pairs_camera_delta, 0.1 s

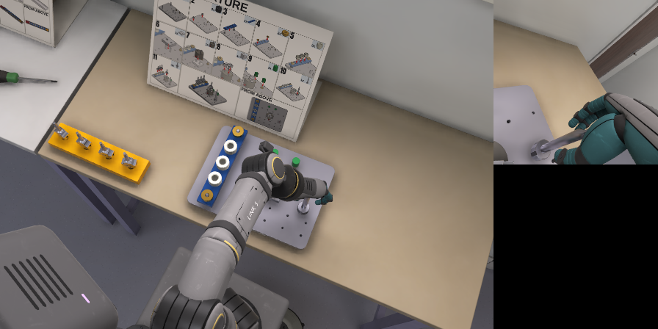R 133 72 1072, -2 38 93, 100 1 1, 32, tips 13 16 105, 17 61 105, 4 62 105. Base. Camera 1126, 1 -38 -93

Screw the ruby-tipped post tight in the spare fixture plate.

position x=+0 y=+0 z=-1 rotation rx=+0.7 ry=-10.9 rz=-27.2 grip=+1 thumb thumb_x=+0 thumb_y=+0 thumb_z=-1 index index_x=+0 index_y=+0 index_z=+0 middle middle_x=+0 middle_y=+0 middle_z=+0 | base forward=+0 left=+0 turn_left=+0.0
